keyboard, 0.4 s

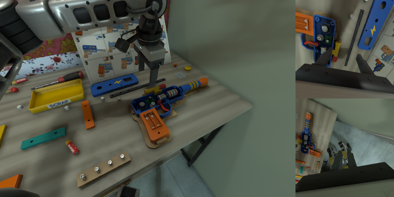R 322 39 138, 0 100 0, 89 0 -46, 15. L -4 241 359, -5 99 11, -45 -12 88, 76. Base. Head 12 45. Camera 326, 0 71 71, 100 0 0

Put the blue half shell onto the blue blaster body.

L> a78 f7 w10 k3 l2
